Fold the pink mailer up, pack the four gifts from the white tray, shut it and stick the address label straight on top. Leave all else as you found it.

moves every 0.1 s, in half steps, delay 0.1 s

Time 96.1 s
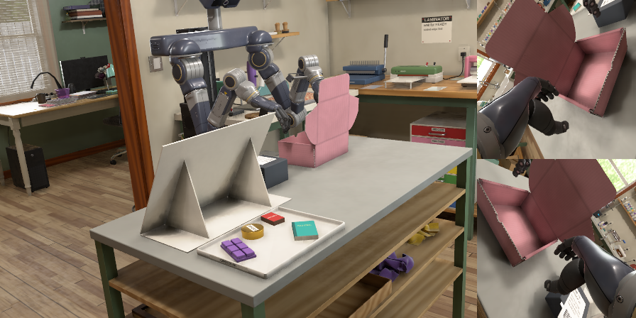C515 R520596692506599487595491472062t515509624i521585625m504586625r488586622l473589609e458611729 L574595746513599495472508596062t515492625i521415625m504415625r487414622l473412610e549607818

R482498495518540505500 L502500508503462520500
R492498498508518504500
hold
L498498502500500500500
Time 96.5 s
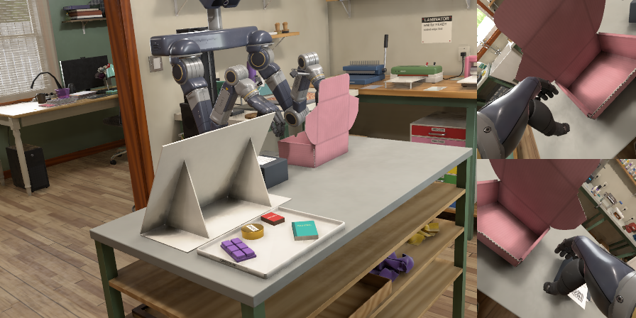C515 R516596691500600500583500444069t515505624i521589625m504589625r487590622l473591608e461609728 L575595748500600499447500585069t515495625i521411626m504411625r487410622l473410609e551606815

Rl500499500
L498500500
Rl500501500
R498500500
R496502498 L498500502
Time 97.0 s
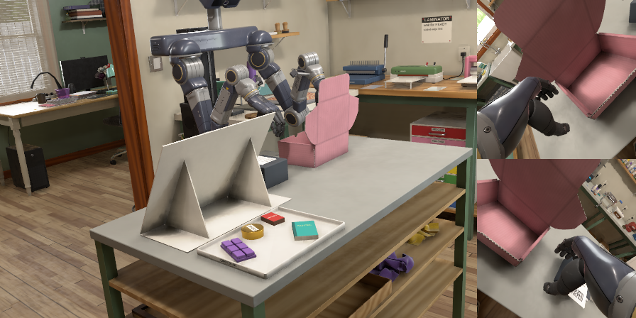C515 R516596691500600500583500444070t515505624i521589625m504589625r487590622l473592608e461609728 L575595748499600500447500585069t515495625i521411626m504411625r487410622l473410609e551606815

hold
hold
hold
B499498502
B495493508
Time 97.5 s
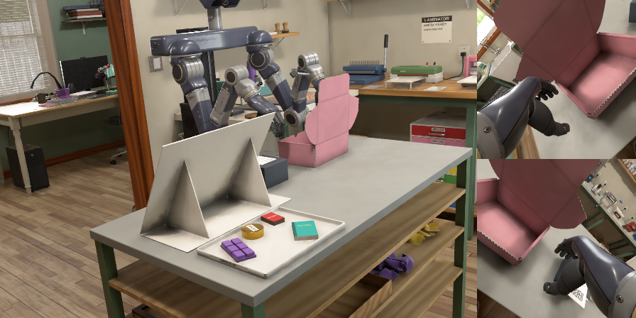C515 R516596690500600500583500444070t515505624i521589625m504589625r487590622l473592608e461609728 L575596748499600500447500585069t515495625i521411626m504411625r487410622l473410609e551606815

B490485517
B485477525
B480470532
B476464539
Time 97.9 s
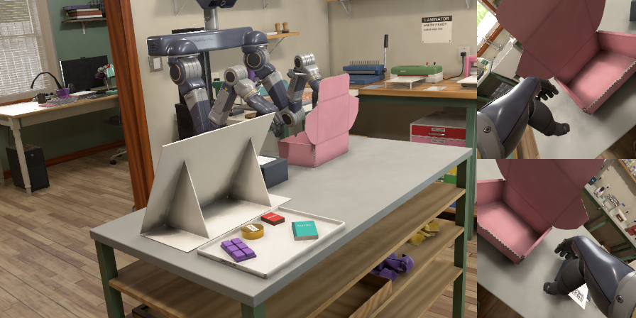C515 R514596692500600500586500448070t515505624i521589625m504589625r487590622l473592608e457610726 L571596752499600499443500582069t515495625i521411626m504411625r487410622l473410609e543606818

B474459545
B471454550
B469450555
B467446559
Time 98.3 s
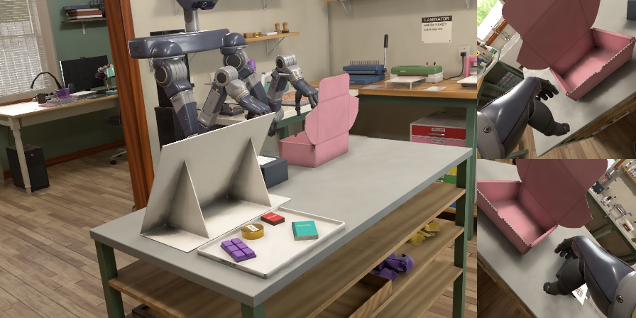C515 R507596694500600500592500461070t515505624i521589625m504589625r487590622l473592608e447610721 L555596762499600499432500573069t515495625i521411626m504411625r487410622l473410609e519606823

B465444561
B464443562
B465442562
B465443561
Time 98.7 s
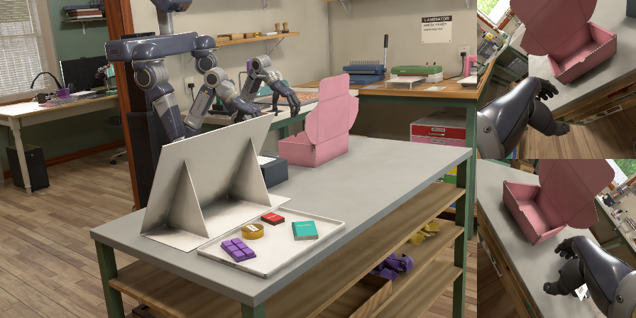C515 R498596697500600500598500479070t515505624i521589625m504589625r487590622l473592608e434609712 L532595772500600499419500559069t515495625i521411626m504411625r487410622l473410609e486606826

B466445559
B468448556
B471452552
B473457547
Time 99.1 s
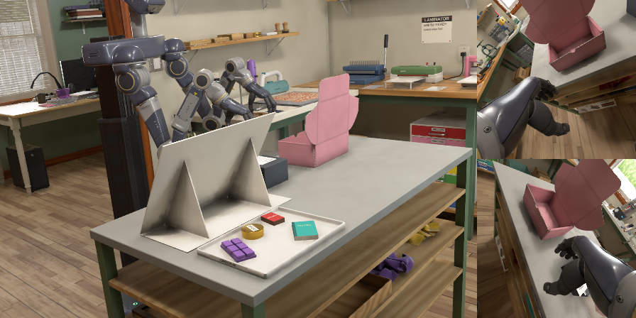C515 R488596697500600500600500497070t515505624i521589625m504589625r487590622l473592608e423609700 L508595777500600499410500543069t515495625i521411626m504411625r487410622l473410609e453606821

B476463541
B480469535
B484476527
B488483519
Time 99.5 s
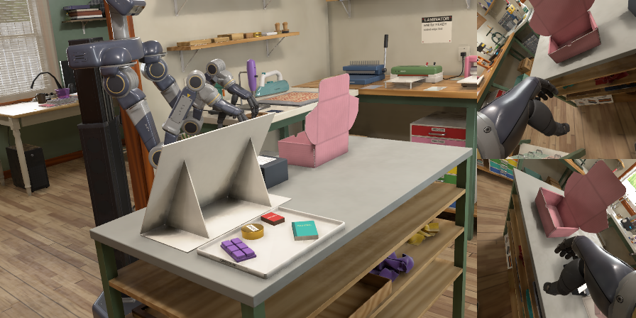C515 R482596696500600500599500510070t515505624i521589625m504589625r487590622l473592608e417609690 L491595778500600499405500531069t515495625i521411626m504411625r487410622l473410609e430606815

B493490511
B497496505
B496496504
B490491507
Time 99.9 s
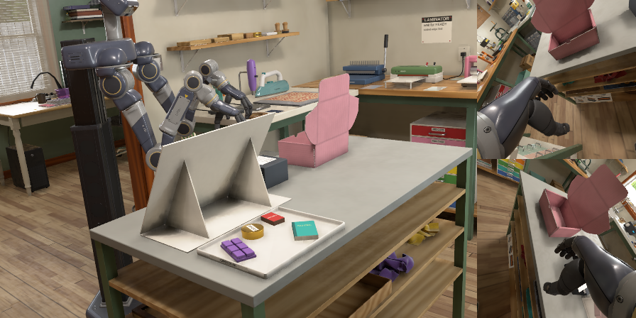C515 R480596696500600500599500514070t515505624i521589625m504589625r487590622l473592608e415609687 L485595778500600499404500527069t515495625i521411626m504411625r487410622l473410609e424606812

B484485512
B478480516
B473475521
B468470525
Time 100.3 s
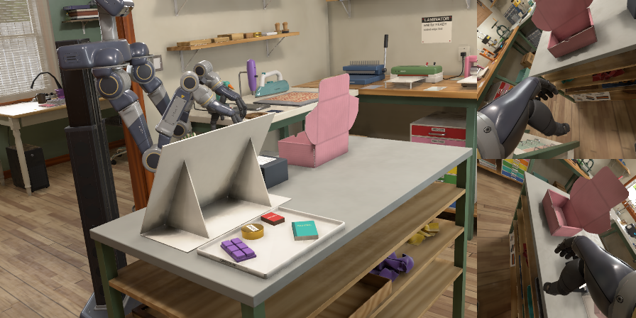C515 R475596695500600500598500518070t515505624i521589625m504589625r487590622l473592608e410610683 L478596777500600499403500524069t515495625i521411626m504411625r487410622l473410609e414606809

L500500500 B464465528
B461461531
B458458534
B455456536
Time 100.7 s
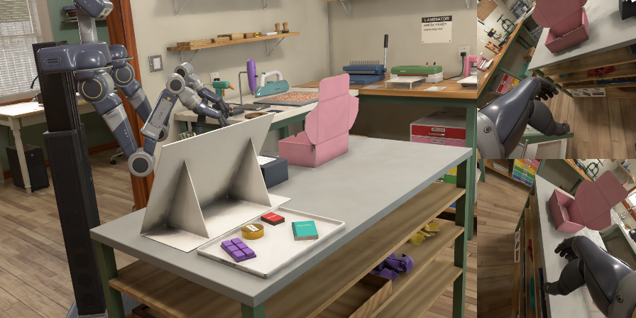C515 R462596689500600500597500526070t515505624i521589625m504589625r487590622l473592608e398610673 L458596772500600499401500515069t515495625i521411626m504411625r487410622l473410609e392606798

B453454537
B452452539
B451452539
B451452539
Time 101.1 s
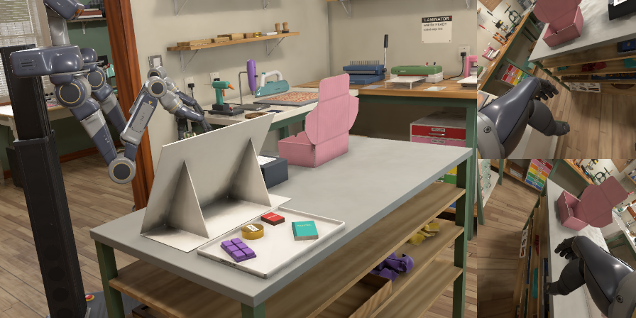C515 R446596681500600500593500537070t515505624i521589625m504589625r487590622l473592608e385610657 L432596762500600499400500504069t515495625i521411626m504411625r487410622l473410609e364606780

B452453538
B454454537
B456457535
B459460533
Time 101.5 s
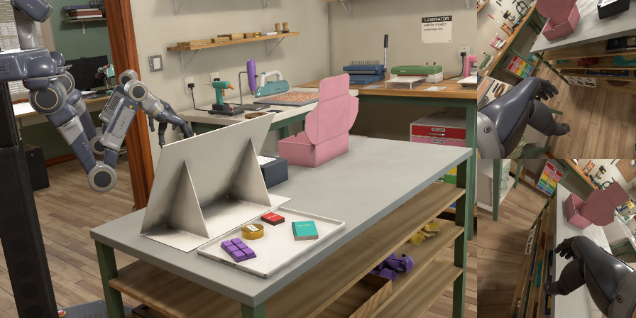C515 R431596670500600500588500548070t515505624i521589625m504589625r487590622l473592608e373609639 L407596749500600499400500492069t515495625i521411626m504411625r487410622l473410609e337606759

B462463530
B466467526
B471472523
B476477519
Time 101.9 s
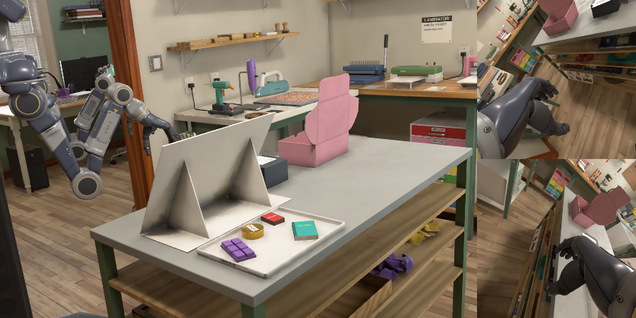C515 R420596660500600500583500556070t515505624i521589625m504589625r487590622l473592608e365609624 L389595737500600499402500483069t515495625i521411626m504411625r487410622l473410609e318606740

B481483515
B487488510
B493494505
B497497503
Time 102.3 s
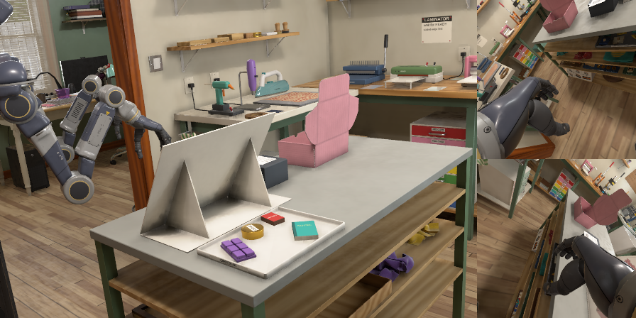C515 R415596655500600500580500560070t515505624i521589625m504589625r487590622l473592608e361609616 L380595730500600500403500478069t515495625i521411626m504411625r487410622l473410609e309606730

B496496506
B491491511
B486485518
B481479525
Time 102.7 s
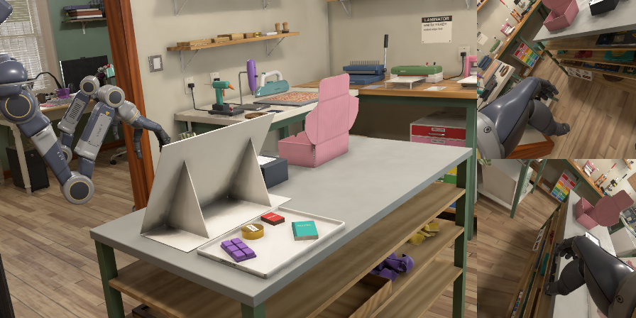C515 R414596655500600499579501562070t515505624i521589625m504589625r487590622l473592608e361609614 L377596730500600499403500476069t515495625i521411626m504411625r487410622l473410609e306606727

B476474531
B472470536
B469466541
B466462546
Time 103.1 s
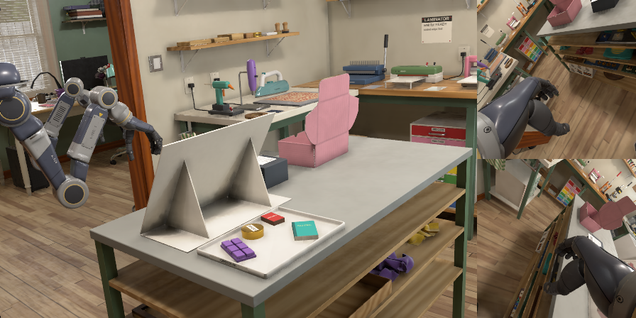C515 R407596651500600500573500569070t515505624i521589625m504589625r487590622l473592608e359610606 L364596721500600499406500467069t515495625i521411626m504411625r487410622l473410609e294606713

B463458550
B460455554
B458453557
B456450559
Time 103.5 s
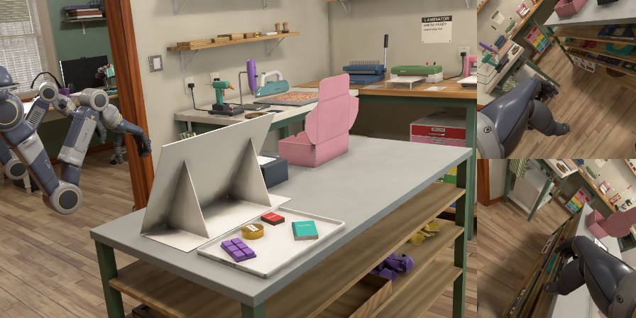C515 R398596645500600500561500579070t515505624i521589625m504589625r487590622l473592608e357610592 L345596708501600499412500453069t515495625i521411626m504411625r487410622l473410609e277606688

B455448561
B455448563
B454448563
B454448562
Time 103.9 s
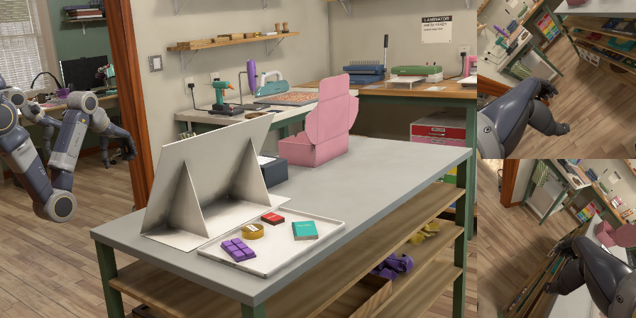C515 R389596635500600500545500589070t515505624i521589625m504589625r487590622l473592608e358609576 L324596686501600499423500437069t515495625i521411626m504411625r487410622l473410609e261606655

B455448561
B457450559
B458452557
B460455554
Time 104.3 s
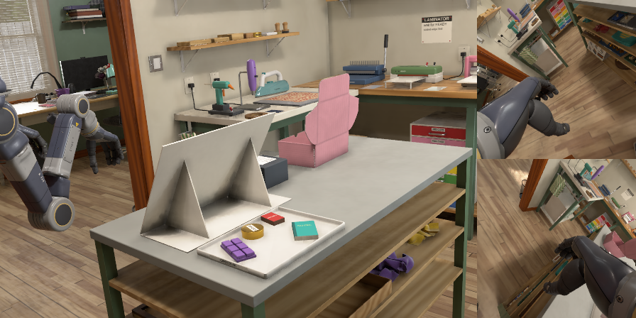C515 R381596623500600500527500596070t515505624i521589625m504589625r487590622l473592608e363609560 L308595661501600500436500423069t515495625i521411626m504411625r487410622l473410609e252606619

B462458550
B466462546
B469466542
B473470537
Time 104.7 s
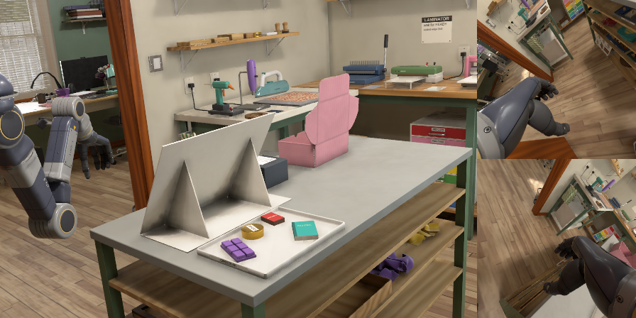C515 R377596611500600500510500599070t515505624i521589625m504589625r487590622l473592608e370609545 L298595636501600500450500413069t515495625i521411626m504411625r487410622l473410609e250606582

R498500500 B477475531
B481480525
B485485518
B490490512
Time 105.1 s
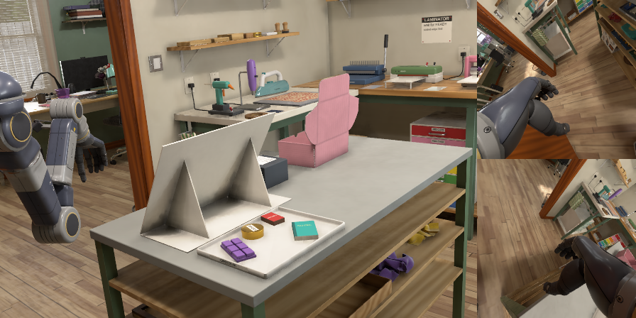C515 R375596606500600500502500600070t515505624i521589625m504589625r487590622l473592608e373609540 L295596624501600500458500409069t515495625i521411626m504411625r487410622l473410609e251606568

B496495506
B498497502
B494495503
B489491506
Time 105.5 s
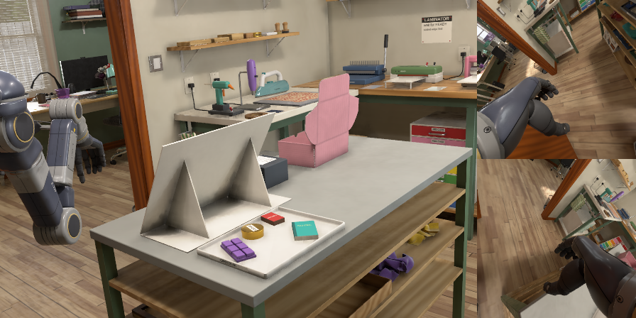C515 R375596604500600500499500600070t515505624i521589625m504589625r487590622l473592608e375609538 L294596621501600500460500408069t515495625i521411626m504411625r487410622l473410609e252606564

B483486508
B478481511
B473477514
B469473516
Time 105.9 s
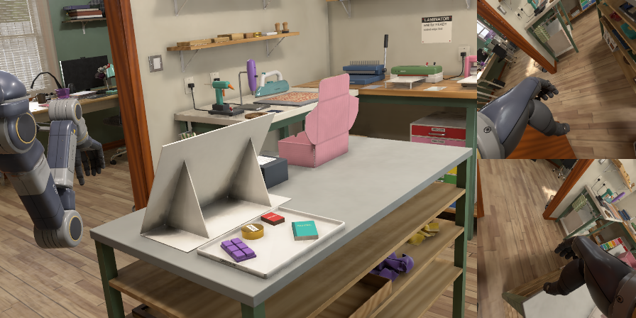C515 R376596597500600500497500600070t515505624i521589625m504589625r487590622l473592608e378610531 L295596612501600500462500407069t515495625i521411626m504411625r487410622l473410609e255606554

B465470518
B462467520
B458463522
B455460524
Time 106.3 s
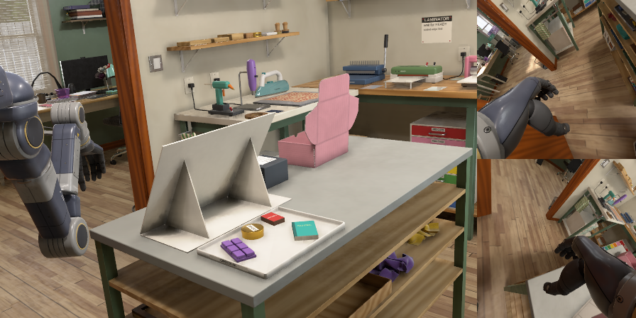C515 R381596583500600500491500600070t515505624i521589625m504589625r487590622l473592608e387610517 L299596593501600500467500405069t515495625i521411626m504411625r487410622l473410609e262606533

B453458526
B451456526
B449455527
B448454528
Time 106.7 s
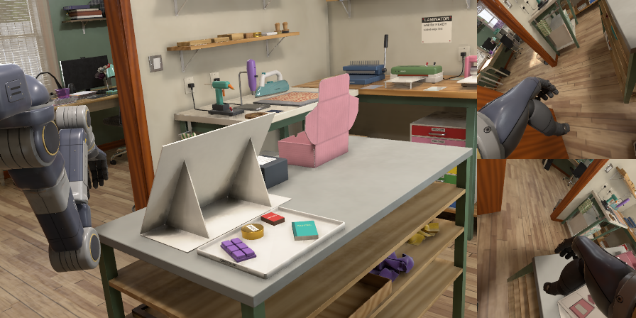C515 R390596562500600500483500598070t515505624i521589625m504589625r487590622l473592608e403610494 L308596564501600500476500403069t515495625i521411626m504411625r487410622l473410609e278606497

B447454528
B447454527
B448454527
B450454527
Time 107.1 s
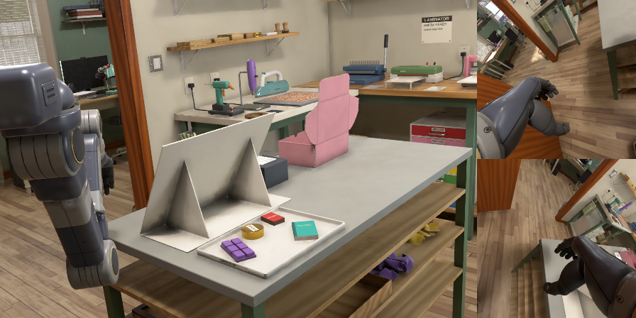C515 R400596544500600500475500597070t515505624i521589625m504589625r487590622l473592608e416610479 L317596540501600500483500401069t515495625i521411626m504411625r487410622l473410609e290606474

B451456526
B453458525
B455461524
B458464522
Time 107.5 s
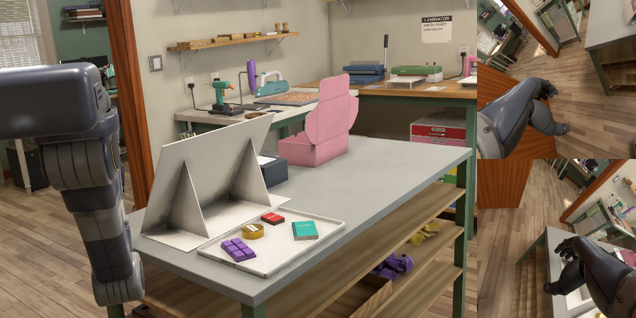C515 R412596526500600500467500594070t515505624i521589625m504589625r487590622l473592608e432610463 L329596515501600500492500400069t515495625i521411626m504411625r487410622l473410609e308606448

B462467520
B466470518
B469473516
B474477514
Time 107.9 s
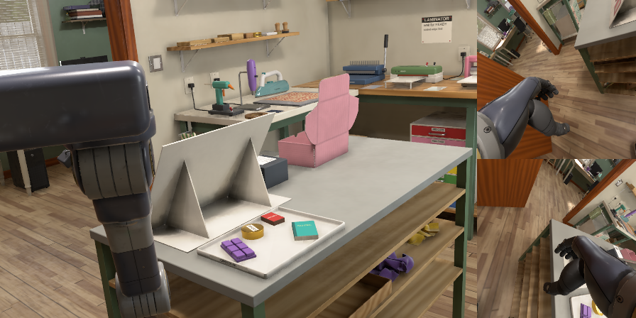C515 R421596512500600500461500592070t515505624i521589625m504589625r487590622l473592608e446609451 L340595496501600500498500400069t515495625i521411626m504411625r487410622l473410609e323606427

B479482511
B484486508
B489491506
B494495504
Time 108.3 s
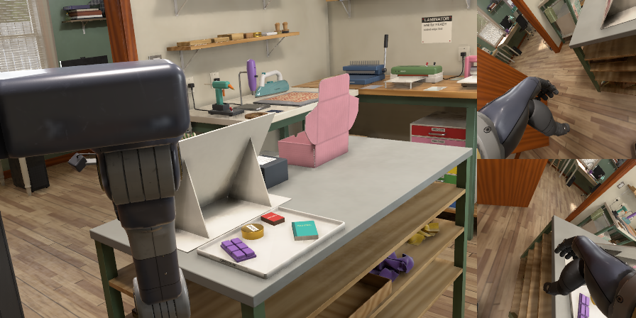C515 R428596504500600500458500591070t515505624i521589625m504589625r487590622l473592608e455609444 L347595486501600500502500400069t515495625i521411626m504411625r487410622l473410609e332606417

B498496500
B500491497
B500481495
B499469492
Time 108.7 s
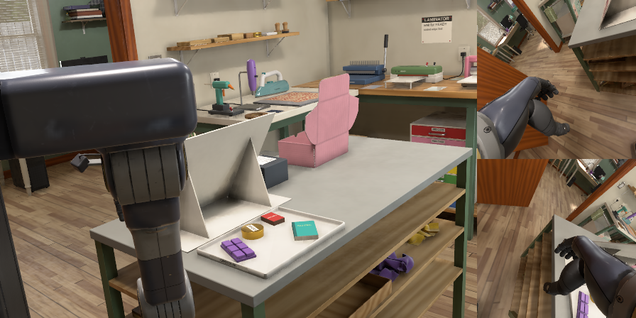C515 R429596504500600500458500591070t515505624i521589625m504589625r487590622l473592608e458609443 L349596485501600500502500400069t515495625i521411626m504411625r487410622l473410609e335606416

B498460489
B498452487
B498445486
B497440485
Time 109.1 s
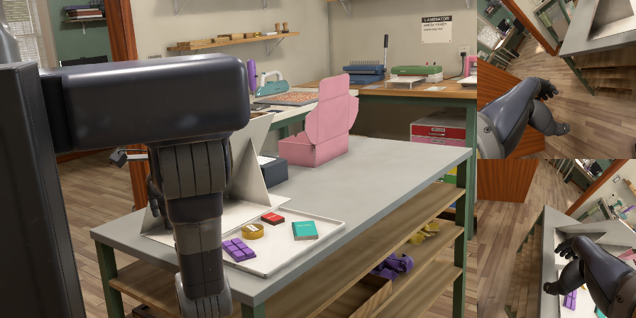C515 R451596506500600500461500592070t515505624i521589625m504589625r487590622l473592608e476610445 L370596490501600500499500400069t515495625i521411626m504411625r487410622l473410609e353606421

B497437484
B497436483
B497436482
B497437483
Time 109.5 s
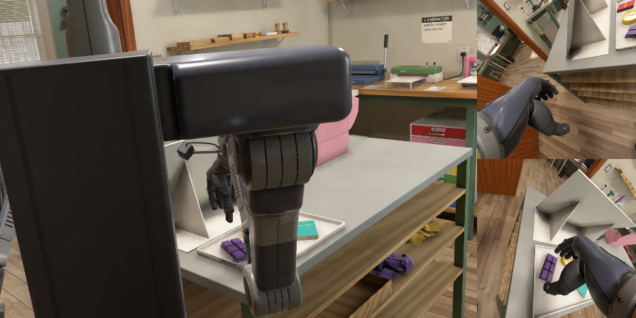C515 R484596510500600500465500594070t515505624i521589625m504589625r487590622l473592608e507610447 L402596497501600500494500400069t515495625i521411626m504411625r487410622l473410609e382606429

B497440484
B497445486
B498451487
B498459489
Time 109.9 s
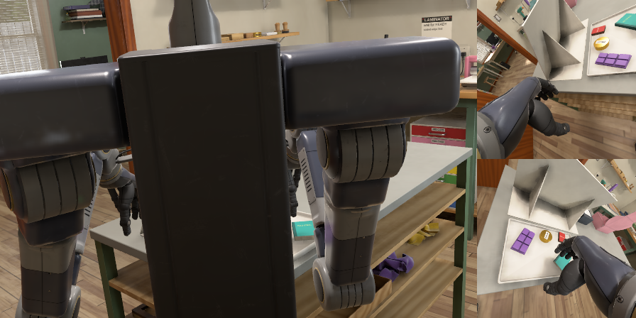C515 R518596511500600500470500595070t515505624i521589625m504589625r487590622l473592608e536610447 L435596503500600500489500401069t515495625i521411626m504411625r487410622l473410609e411606436

B499469492
B499479495
B500489497
hold
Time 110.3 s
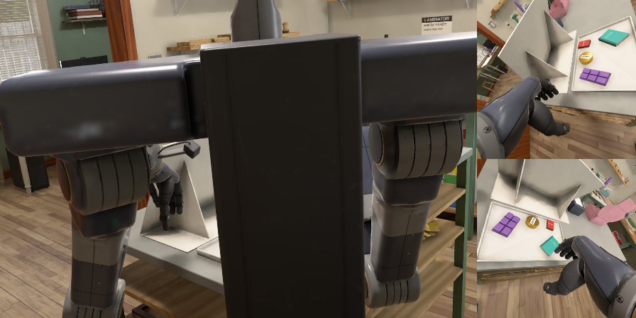C515 R536596511500600500473500596070t515505624i521589625m504589625r487590622l473592608e552610447 L453595505500600500486500401069t515495625i521411626m504411625r487410622l473410609e427606439

hold
hold
hold
hold
